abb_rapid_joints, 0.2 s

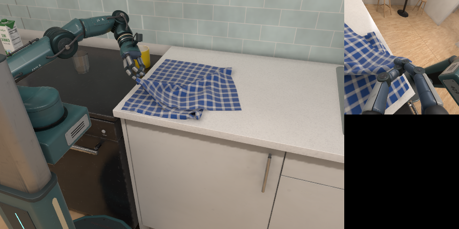R joints -95 123 68 29 -52 99 172, 328 -205 198, -56 -59 -58, -82 48 31, 0, tips 0 8 118, 10 -8 119, -10 13 124. Torso joints 695. Camera -503 -665 699, 75 31 -58, 36 -93 -4
MoveAbsJ [-95.3,122.9,67.5,28.7,-52.2,99.3,171.9], vmax, fine, tool0;
g_MoveTo 0.0;
Set_thumb [0.0,7.7,118.3];
Set_index [9.7,-8.2,119.3];
Set_middle [-9.7,12.8,124.2];
Set_torso [695.1];

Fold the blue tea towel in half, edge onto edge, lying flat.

MoveAbsJ [-98.2,124.7,67.0,31.5,-49.6,98.7,166.4], vmax, fine, tool0;
Set_thumb [0.0,12.5,115.2];
Set_index [9.7,-10.6,117.7];
Set_middle [-9.7,-0.4,119.0];
